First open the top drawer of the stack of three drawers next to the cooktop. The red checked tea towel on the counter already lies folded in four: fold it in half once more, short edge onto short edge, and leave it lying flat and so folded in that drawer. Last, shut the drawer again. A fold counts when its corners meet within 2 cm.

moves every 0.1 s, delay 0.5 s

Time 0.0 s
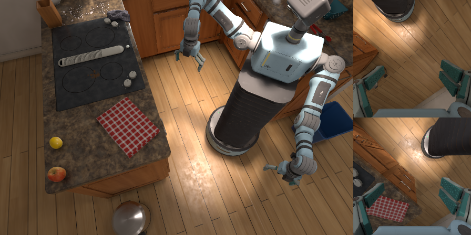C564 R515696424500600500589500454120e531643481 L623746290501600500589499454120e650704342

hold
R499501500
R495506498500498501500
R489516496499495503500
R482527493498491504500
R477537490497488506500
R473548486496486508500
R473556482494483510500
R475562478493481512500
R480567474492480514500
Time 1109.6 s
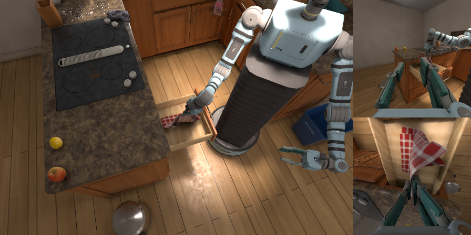C564 R512750379464592512530524407003e561713423 L626723309403500523523500597039e688703353

hold
hold
hold
hold
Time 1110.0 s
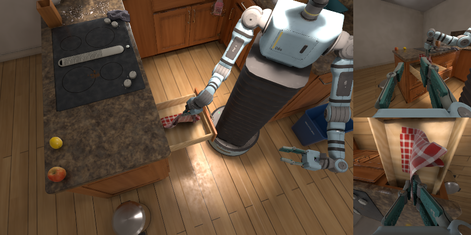C564 R512750379464593512530524407003e561713423 L626723309403500523523500597039e688703353

hold
hold
R499496503497500498500
R499492506494500496500
R499490508492500495500
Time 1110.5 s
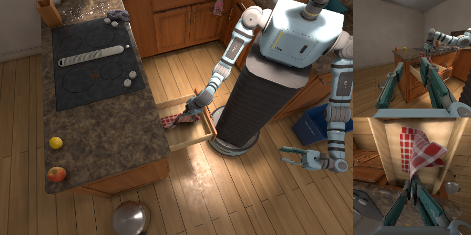C564 R512750379464592512530524407003e561713423 L626723309403500523523500597039e688703353

R499490508492501494500
R499490508493501494500
R499490507493500495500
R499492507494500496500
R499492508494500497500
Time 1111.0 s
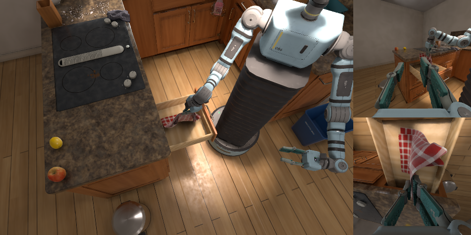C564 R512748381467594506530517406003e558713426 L626723309403500523523500597039e688703353

R498492508494500497500
R498492508495500497500
R497492507495500498500
R497493507495500498500
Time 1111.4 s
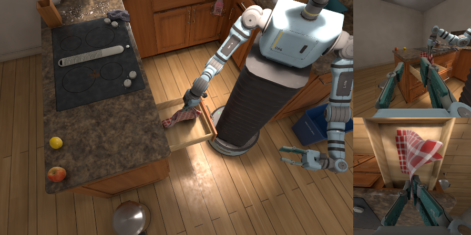C564 R511744384473596496531505405003e552712434 L626723309403500523523500597039e688703353

R497493508495500498500
R497493509495500498500
R498495506497500498500
hold
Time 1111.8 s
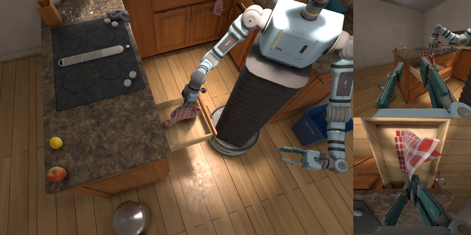C564 R511740387476596489531497405003e546711442 L626723309403500523523500597039e688703353

hold
hold
hold
hold
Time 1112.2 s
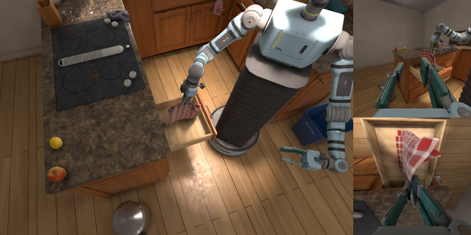C564 R509738391478596482530489405003e540707451 L626723309403500524524500597039e688703353

hold
hold
hold
hold
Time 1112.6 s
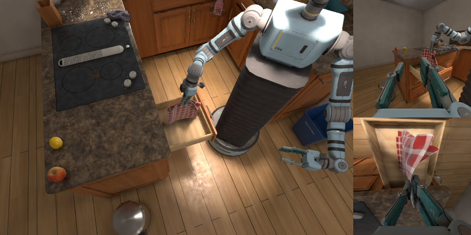C564 R509737391479596482530489405003e539706452 L626723309403500523523500597039e688703353

hold
hold
hold
hold
hold
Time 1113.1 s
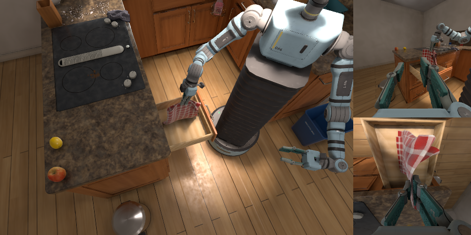C564 R509737391479596482530489405003e539706452 L626723309403500523523500597039e688703353

hold
hold
hold
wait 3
R505499501499500498500
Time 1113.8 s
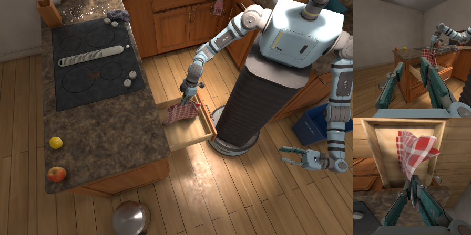C564 R509737391479596482530489405003e539706452 L626723309403500523523500597039e688703353

R509499503497499497500
R510500504497499496500
R510500505497499495500
R510499504497500495500
R510499504497500495500
R509500503498499496500
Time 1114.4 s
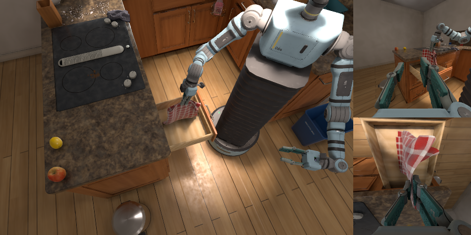C564 R510737391480596482530488405003e539706453 L626723309403500523523500597039e688703353

R508500503499499497500
R508500503499500497500
R508500503
R508500503500499498500
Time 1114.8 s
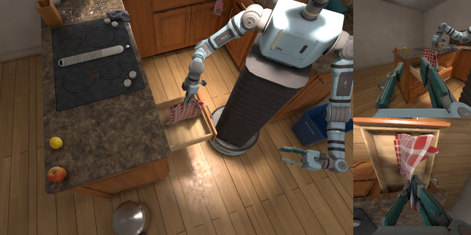C564 R514737393485596477530483406003e538705459 L626723309403500523523500597039e688703353

R508500503500499497500
R508500503
R508500503499500498500
R505500502
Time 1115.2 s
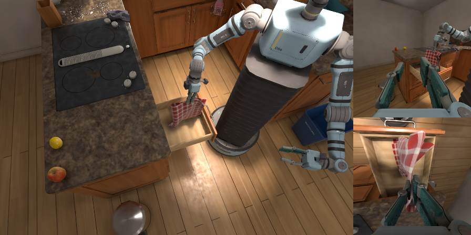C564 R518737394490596475530479407003e537703462 L626723309403500523523500597039e688703353

hold
hold
hold
hold
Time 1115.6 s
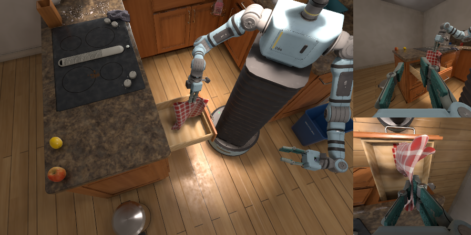C564 R521737395493596475530478407003e537703464 L626723309403500523523500597039e688703353

hold
hold
hold
hold
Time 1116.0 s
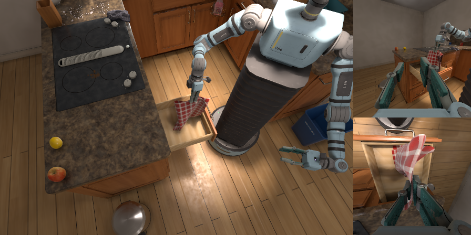C564 R522737395494596474530477407003e537702465 L626723309403500523523500597039e688703353

hold
hold
hold
hold
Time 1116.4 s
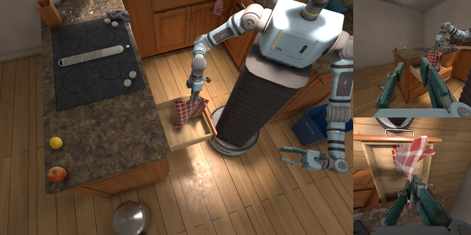C564 R522737395494596474530477407003e537702465 L626723309403500523523500597039e688703353

hold
R497494500
R492489500499500500500
R490487499
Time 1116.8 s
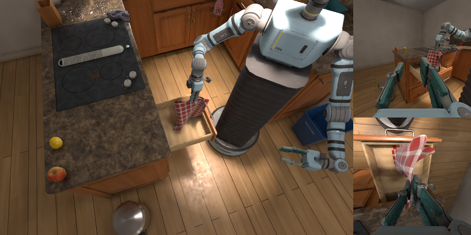C564 R522737395494596474530477407003e537702465 L626723309403500523523500597039e688703353

R490488498499500500500
R490488498
R490487499499500501500
R490487500
R490487501498501501500
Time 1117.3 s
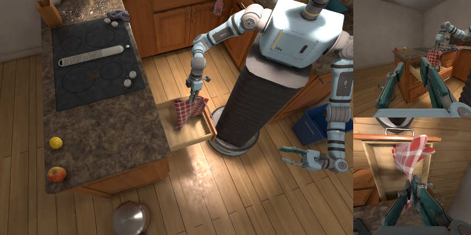C564 R521735395494596474530477407003e535700466 L626723309403500523523500597039e688703353

R491489501
R492489500
R492489500
R492489500499500501500
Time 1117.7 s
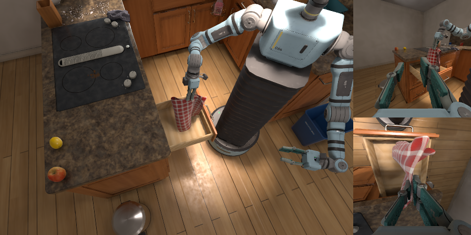C564 R517730395494596473530476408003e531696465 L626723309403500523523500597039e688703353

R491490500
R492490500
R495493501499500500500
hold
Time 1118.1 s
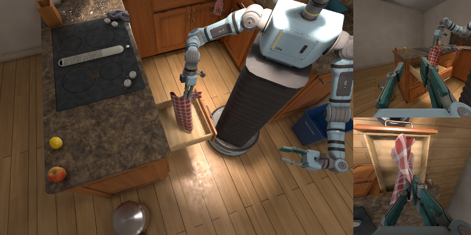C564 R513725395493596471529475408003e527691466 L626723309403500523523500597039e688703353

R500500500
hold
hold
hold
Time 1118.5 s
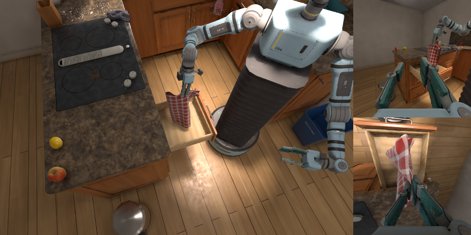C564 R509721395492595471530474408003e525688466 L626723309403500523523500597039e688703353

hold
hold
hold
hold
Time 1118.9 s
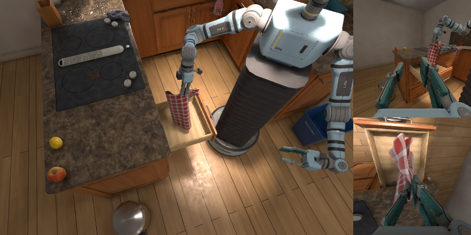C564 R508720395492595470530473408003e525687467 L626723309403500523523500597039e688703353

hold
hold
hold
hold
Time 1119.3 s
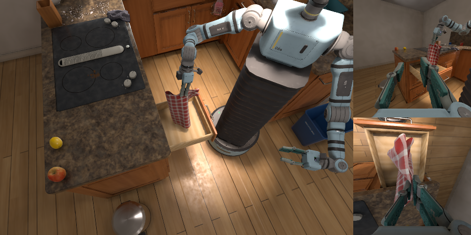C564 R508720395492595470530474408003e525687467 L626723309403500523523500597039e688703353

hold
hold
hold
hold
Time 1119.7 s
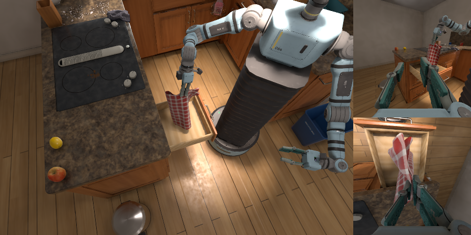C564 R508720395492595470530473408003e525687467 L626723309403500523523500597039e688703353

hold
hold
hold
hold
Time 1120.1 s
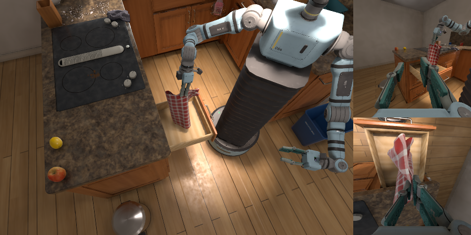C564 R508720395492595470530473408003e525687467 L626723309403500523523500597039e688703353

hold
hold
hold
hold
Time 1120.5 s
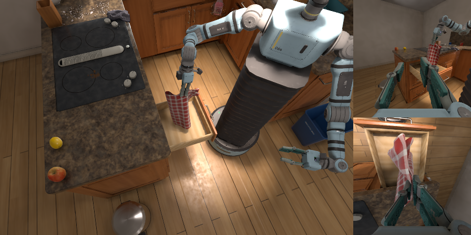C564 R508720395492595470530473408003e525687467 L626723309403500523523500597039e688703353

hold
hold
hold
hold
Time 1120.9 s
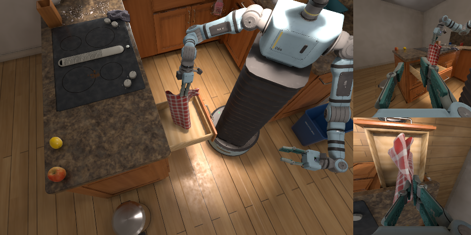C564 R508720395492595470530473408003e525687467 L626723309403500523523500597039e688703353

hold
hold
hold
hold
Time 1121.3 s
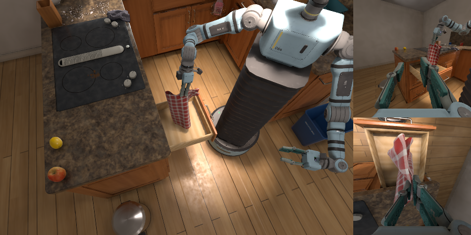C564 R508720395492595470530473408003e525687467 L626723309403500523523500597039e688703353

hold
R498501510503500503500
R495503519505500505500
R494504523506501505500
R493504524507501505500
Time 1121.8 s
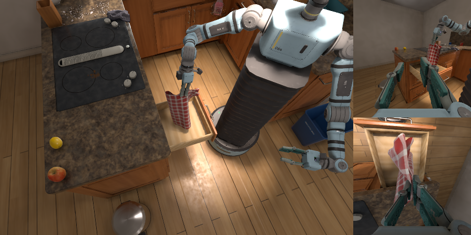C564 R508720395492595470530473408003e525687467 L626723309403500523523500597039e688703353

R493504524507500505500
R493505523507500505500
R492506522507501505500
R492507522508501504500
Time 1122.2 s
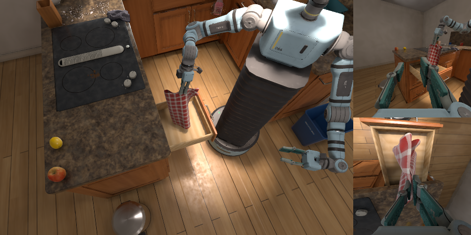C564 R507721400487596474530479407003e524684470 L626723309403500523523500597039e688703353

R493508522509500503500
R493508521508500503500
R493509522508500503500
R493510522509500503500
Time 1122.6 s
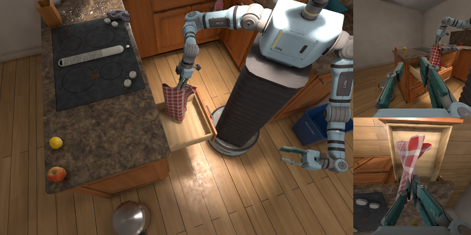C564 R504724409480596484531490405003e522675477 L626723309403500523523500597039e688703353

R494510521509500502500
R494510521509500503500
R495510520508501503500
R495510520508501503500
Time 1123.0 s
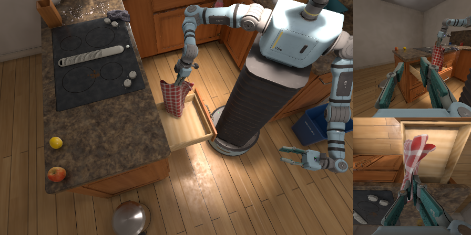C564 R500727418474597495531503405003e521669480 L626723309403500523523500597039e688703353

R495510520508500502500
R494511520508500502500
R495512521508500503500
R494513521508500503500
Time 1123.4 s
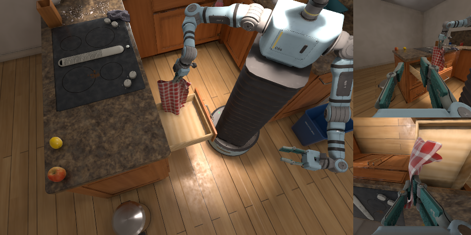C564 R498732427471595506531516406003e522668482 L626723309403500523523500597039e688703353

R494512520507500503500
R494511520507500502500
R494511520506500502500
R495510519506500502500
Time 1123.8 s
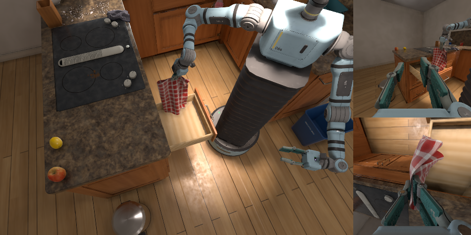C564 R495737435468593517530527408003e523671483 L626723309403500523523500597039e688703353

R494509519506500502500
R494509520506500502500
R494508521505500502500
R494507522505500502500
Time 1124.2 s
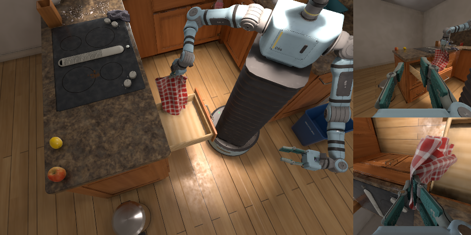C564 R492742444465590526529537412003e526675485 L626723309403500523523500597039e688703353

R493505522505500502500
R493504523505500502500
R493503523504500501500
R493503522504500501500
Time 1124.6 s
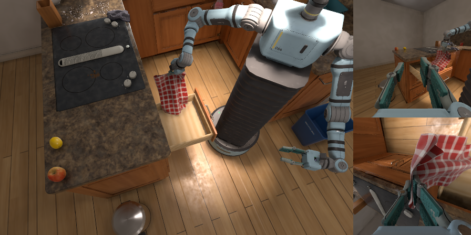C564 R490747452463587533528544415003e527676486 L626723309403500523523500597039e688703353

R493502522505501501500
R494501522505501501500
R494500521505500502500
R495499519505500502500
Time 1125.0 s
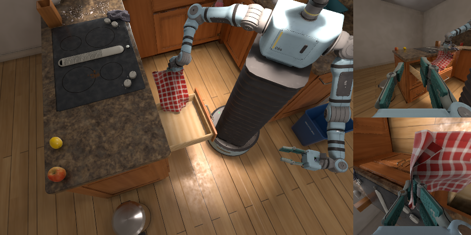C564 R487749462460583538527551418003e527672488 L626723309403500523523500597039e688703353

R494498519506500502500
R494499518506500502500
R495499518506500502500
R495498518506500502500
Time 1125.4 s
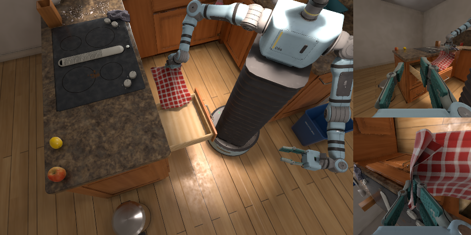C564 R484750471459580543525556421003e525667489 L626723309403500523523500597039e688703353

R495498519506500502500
R496498517505500502500
R498498511
R500499504502500500500
